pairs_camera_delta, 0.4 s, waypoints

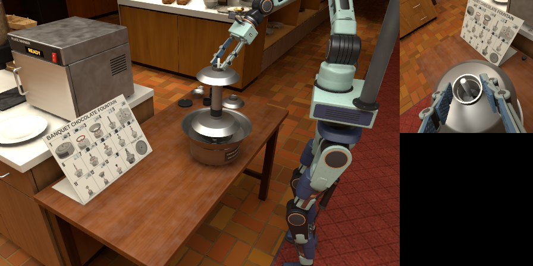R 82 -284 1312, -60 80 6, -55 -46 70, 52. Base. Camera 923, 1 -84 -54

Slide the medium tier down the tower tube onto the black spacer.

position x=+0 y=+6 z=+4 rotation rx=+0.0 ry=+0.0 rz=+0.0 grip=-15 | base forward=+0 left=+0 turn_left=+0.0
